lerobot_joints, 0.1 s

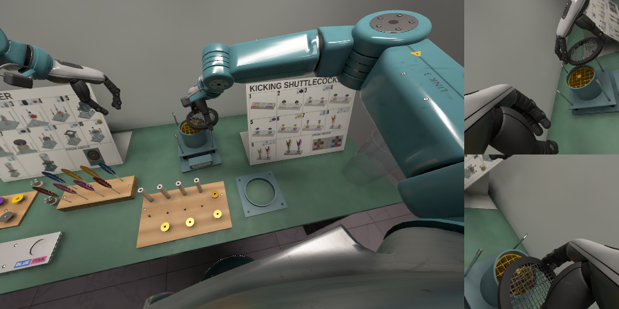R joints 110 27 -104 96 63 -60 66, 589 -64 187, 2 2 -100, 97 24 2, 96, tips 15 -14 122, 21 106 124, 4 106 125. L joints 84 29 -44 69 76 -85 -24, 634 190 253, 0 0 -100, -59 80 0, 19, tips 15 -30 125, 21 -64 126, 4 -64 125. Torso joints 263. Base. Head -19 53. Camera 156 -24 529, 57 -20 -80, -33 -95 0
{"right_j1.pos": 109.5, "right_j2.pos": 26.6, "right_j3.pos": -103.7, "right_j4.pos": 96.2, "right_j5.pos": 63.4, "right_j6.pos": -59.8, "right_j7.pos": 66.3, "right_grip.pos": 100, "right_thumb_x.pos": 14.9, "right_thumb_y.pos": -14.4, "right_thumb_z.pos": 122.0, "right_index_x.pos": 21.3, "right_index_y.pos": 106.3, "right_index_z.pos": 124.0, "right_middle_x.pos": 3.9, "right_middle_y.pos": 105.8, "right_middle_z.pos": 125.5, "left_j1.pos": 83.8, "left_j2.pos": 29.1, "left_j3.pos": -43.8, "left_j4.pos": 68.5, "left_j5.pos": 76.2, "left_j6.pos": -85.0, "left_j7.pos": -24.2, "left_grip.pos": 20, "left_thumb_x.pos": 15.0, "left_thumb_y.pos": -29.8, "left_thumb_z.pos": 124.5, "left_index_x.pos": 21.2, "left_index_y.pos": -64.3, "left_index_z.pos": 125.8, "left_middle_x.pos": 3.7, "left_middle_y.pos": -64.1, "left_middle_z.pos": 125.1, "t1.pos": 263.0, "forward.pos": 0.0, "left.pos": 0.0, "turn_left.pos": 0.0, "pan.pos": -19.0, "tilt.pos": 52.8}

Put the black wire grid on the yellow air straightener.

{"right_j1.pos": 108.6, "right_j2.pos": 20.9, "right_j3.pos": -103.0, "right_j4.pos": 89.2, "right_j5.pos": 63.4, "right_j6.pos": -61.3, "right_j7.pos": 67.8, "right_grip.pos": 94, "right_thumb_x.pos": 15.0, "right_thumb_y.pos": -7.6, "right_thumb_z.pos": 124.3, "right_index_x.pos": 20.9, "right_index_y.pos": 102.5, "right_index_z.pos": 125.2, "right_middle_x.pos": 4.0, "right_middle_y.pos": 103.5, "right_middle_z.pos": 125.9, "left_j1.pos": 83.8, "left_j2.pos": 29.1, "left_j3.pos": -43.8, "left_j4.pos": 68.6, "left_j5.pos": 76.2, "left_j6.pos": -84.9, "left_j7.pos": -24.2, "left_grip.pos": 20, "left_thumb_x.pos": 15.0, "left_thumb_y.pos": -29.9, "left_thumb_z.pos": 124.5, "left_index_x.pos": 21.2, "left_index_y.pos": -64.7, "left_index_z.pos": 125.8, "left_middle_x.pos": 3.7, "left_middle_y.pos": -64.1, "left_middle_z.pos": 125.1, "t1.pos": 263.0, "forward.pos": 0.0, "left.pos": -0.1, "turn_left.pos": 0.0, "pan.pos": -18.8, "tilt.pos": 52.8}
